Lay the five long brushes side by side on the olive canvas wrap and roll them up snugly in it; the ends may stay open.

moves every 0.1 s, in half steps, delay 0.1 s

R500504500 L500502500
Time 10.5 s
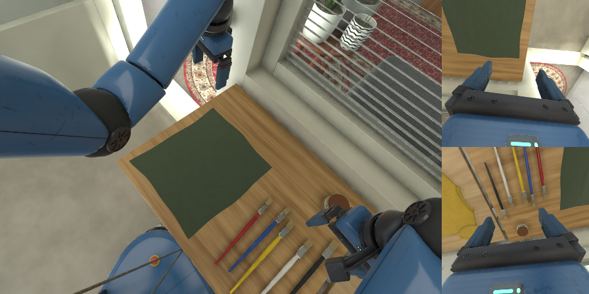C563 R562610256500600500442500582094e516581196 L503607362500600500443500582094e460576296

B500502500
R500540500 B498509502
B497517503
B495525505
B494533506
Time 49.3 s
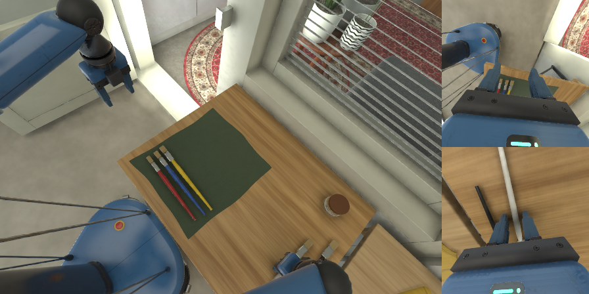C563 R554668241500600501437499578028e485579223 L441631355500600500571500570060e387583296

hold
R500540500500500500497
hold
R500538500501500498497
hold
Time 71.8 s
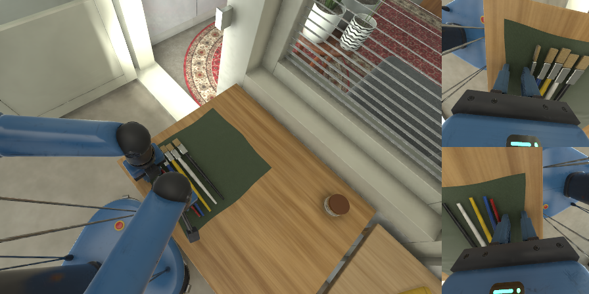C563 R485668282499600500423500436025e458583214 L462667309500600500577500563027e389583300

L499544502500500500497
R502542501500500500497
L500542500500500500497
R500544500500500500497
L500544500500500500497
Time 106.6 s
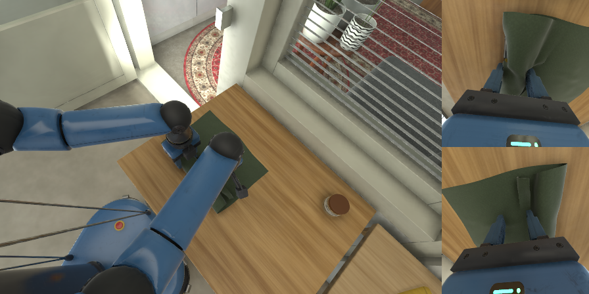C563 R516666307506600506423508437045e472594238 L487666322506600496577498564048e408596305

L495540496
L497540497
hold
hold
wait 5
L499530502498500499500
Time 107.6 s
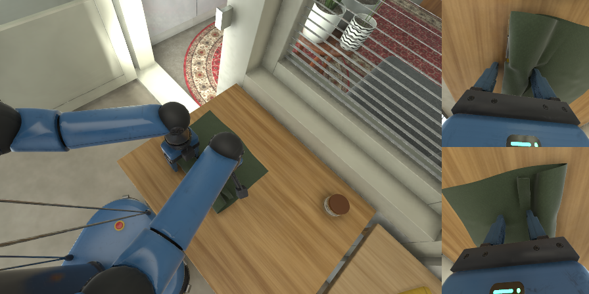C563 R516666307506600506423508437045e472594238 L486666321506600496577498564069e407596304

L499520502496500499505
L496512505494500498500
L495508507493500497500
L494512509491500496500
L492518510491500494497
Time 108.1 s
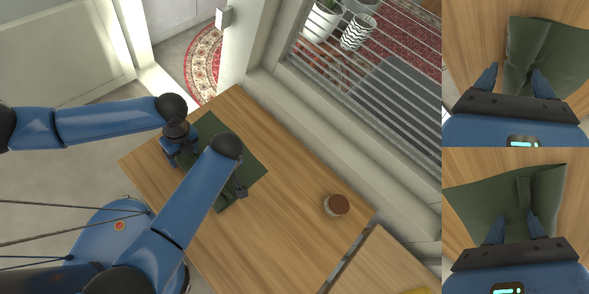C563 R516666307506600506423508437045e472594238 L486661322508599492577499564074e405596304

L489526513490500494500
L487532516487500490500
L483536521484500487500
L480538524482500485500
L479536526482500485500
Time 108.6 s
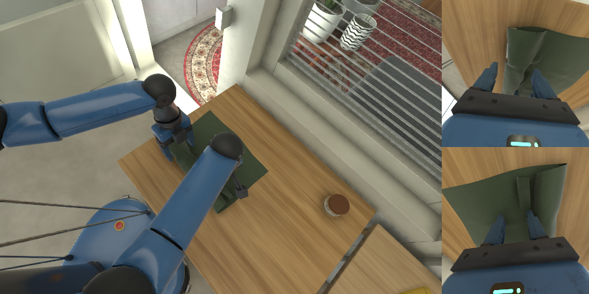C563 R516666307506600506423508437045e472594238 L482657327516597480577500564071e401597305

L477536525481500484500
L478536524481500484500
L480536522482500485500
L480538522482500485500
L481542521482500486500
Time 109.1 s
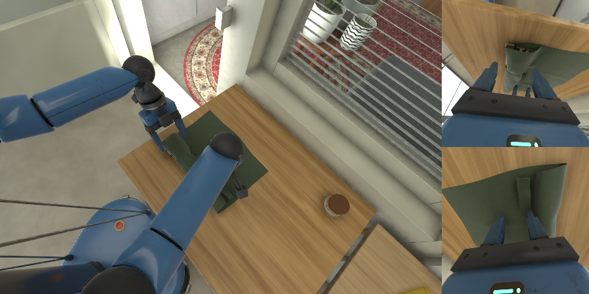C563 R516666307506600506423508437045e472594238 L477656334530588464577500564071e397597305

L481546521482500485500
L481546521481500484500
L481546521482500486500
L484546519485500488500
L486546514488500491500
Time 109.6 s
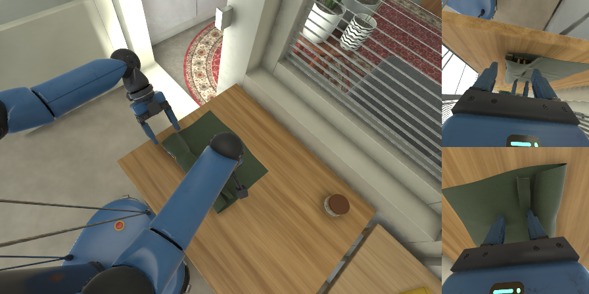C563 R516666307506600506423508437045e472594238 L471657340542575449577500564071e398597310

L490544509493500495500
L497542503497500497500
L500540500
hold
hold
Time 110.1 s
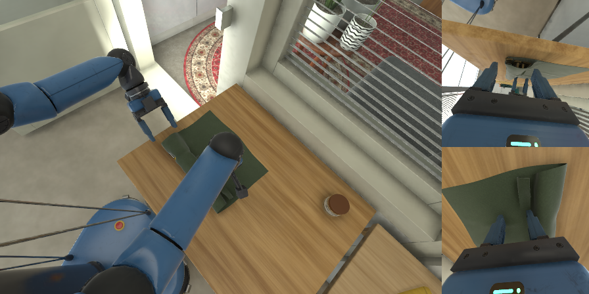C563 R516666307506600506423508437045e472594238 L469658342546569444577500564071e399596313

hold
L501538496503500503504
L505536493506500507503
L511534489512500509500
L515534484515500512504
L515534482518500515500
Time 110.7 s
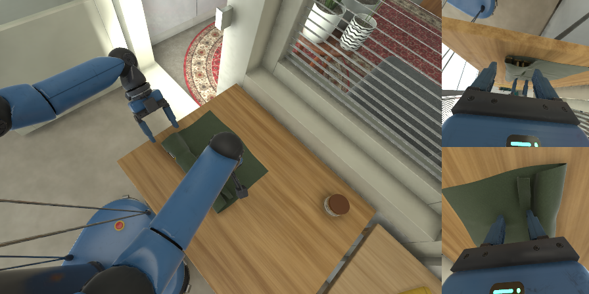C563 R516666307506600505423508437045e472594238 L470658341543574448577500564075e399597310

L515534482519500516503
L515536482519500516500
L515538482519500516504
L515540482520500514500
L515542484520500514500
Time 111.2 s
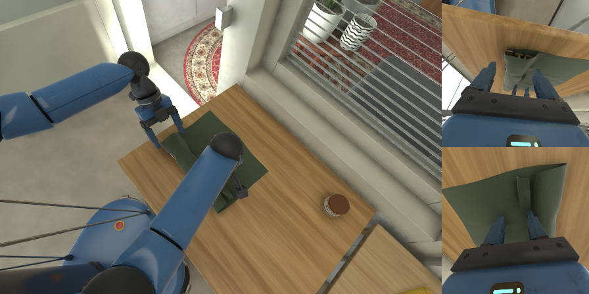C563 R516666307506600505423508437045e472594238 L475657336530588463577501564078e398597306

L515546484519500516500
L515546482519500516500
L515548482519500516500
L513548484518500515504
L509546488515500512500
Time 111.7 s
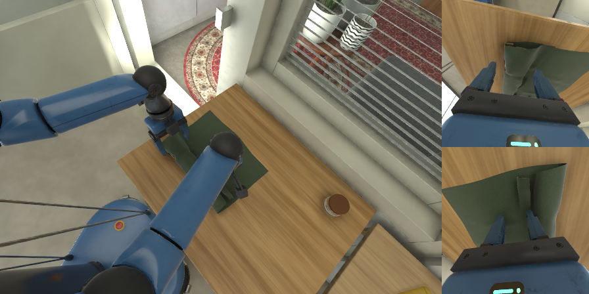C563 R516666307506600506423508437045e472594238 L479658331516597481577500564078e400597305

L507546492513500510500
L504550495510500508500
L501552498506500507497
L501556498505500504500
L503558499
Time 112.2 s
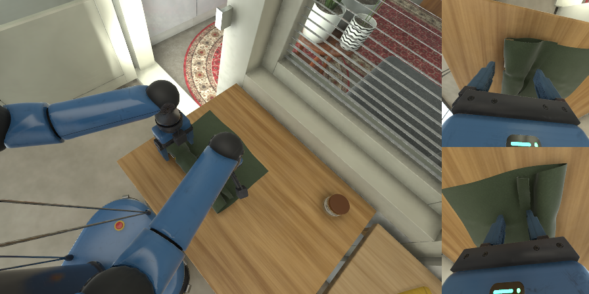C563 R516666307506600506423508437045e472594238 L481661329507599491577500564082e403597305

L502558501503500503500
L499556502503500503500
L500552500
L501548498502500501497
L503544499
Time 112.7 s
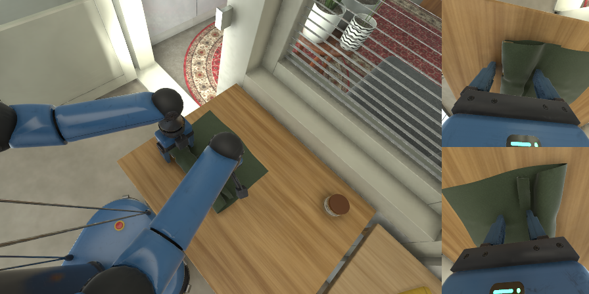C563 R516666307506600506423508437045e472594238 L481666329505600494577500564079e405596305

L502542501500500500497
L501540503
L501538503500500500497
L502538501
L504540501500500500497
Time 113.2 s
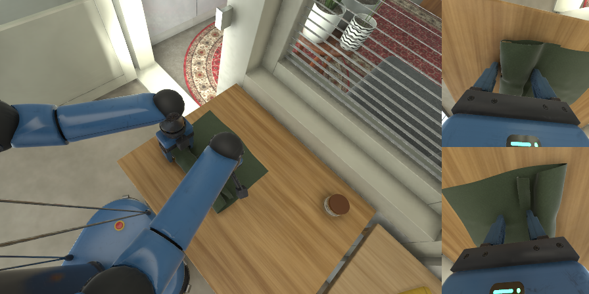C563 R516666307506600506423508437045e472594238 L482666329504600494577500564070e406596306

hold
L502538501500500500497
L502538501
L502540501500500500497
hold
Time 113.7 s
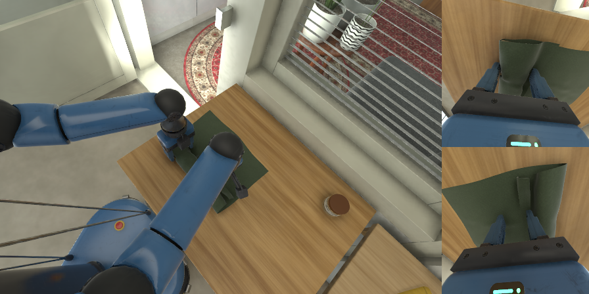C563 R516666307506600506423508437045e472594238 L482666329504600494577500564064e406596306

L500540500500500500497
hold
L500538500500500500497
hold
hold
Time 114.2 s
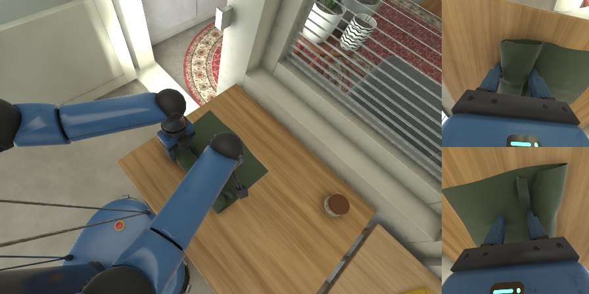C563 R516666308506600506423509437045e472594238 L482666329504600494577500564057e407596306

hold
hold
hold
hold
hold
hold
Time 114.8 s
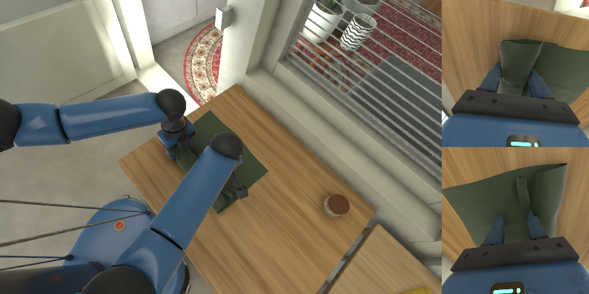C563 R516666307506600506423508437045e472594238 L482666329504600494577500564057e407596306

hold
hold
L500540500
hold
hold
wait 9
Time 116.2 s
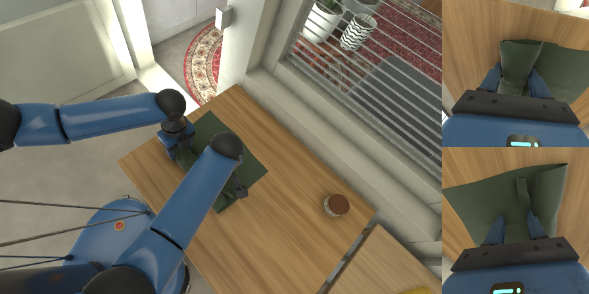C563 R516666307506600506423508437045e472594238 L482666329504600494577500564057e407596306

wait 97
R499530502500500500506
R499522502499498502500
R497516503500498504500
R497512503500500504512
R493516502
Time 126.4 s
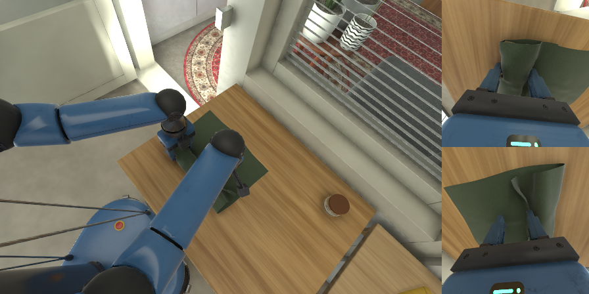C563 R516663308505600506423507436051e472594238 L482666329504600494577500564057e407596306

R487522501500500504508
R478526500
R473530498500500504505 L500540500500500500497
R471534497500500506500
R469536496500500506500
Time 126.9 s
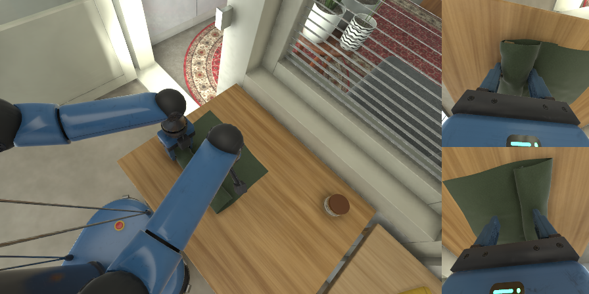C563 R512658308502600506423505436070e470595236 L483666329504600494577500564056e407596306

R470536499500500504500
R470540501502500505503
R470546501502500505500
R470548499500500504500
R477548499500500504500
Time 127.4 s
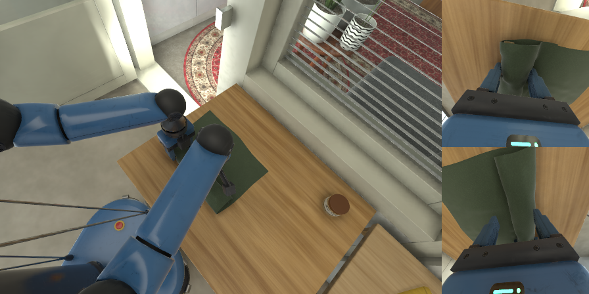C563 R503658308497600507423502437073e468595234 L482666329504600495577500564056e407596306

R483550500500500504500
R490552498
R496554499
R498558499
R498560499
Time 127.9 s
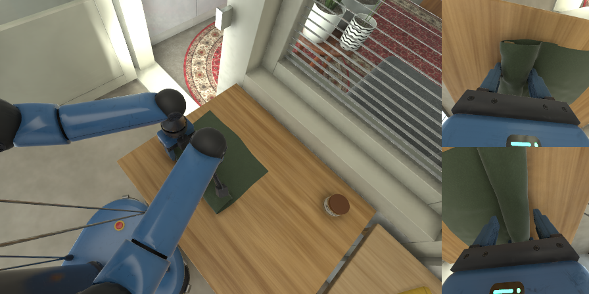C563 R499661308494600507423500437073e467596233 L482666329504600495577500564056e406596306

R498558499
R499558497
R500554500
R500548500
hold
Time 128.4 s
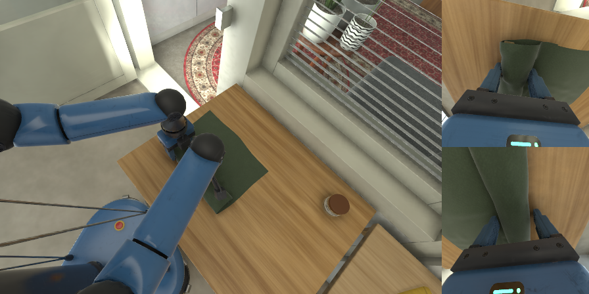C563 R499667307494600507423500437073e467596234 L482666329504600495577500564056e406596306

hold
R498540499
hold
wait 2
L500538500497500501497
L500534500495500507500
